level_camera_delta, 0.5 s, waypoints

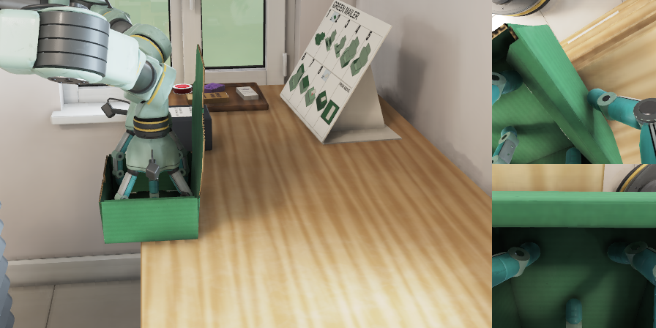R -161 557 1271, -1 100 1, -92 -1 40, 74, tips 0 -45 147, 39 22 147, -39 22 147. L -183 535 1419, 0 100 -2, -11 2 99, 86, tips 0 23 147, 53 -31 146, -58 -35 148. Base. Camera 1355, 0 34 94, 100 0 0

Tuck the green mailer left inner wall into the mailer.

R499512499499501499505t500500500i502500502m493502501 L501509507500500500482t500501500i492504501m504503498 B500500500
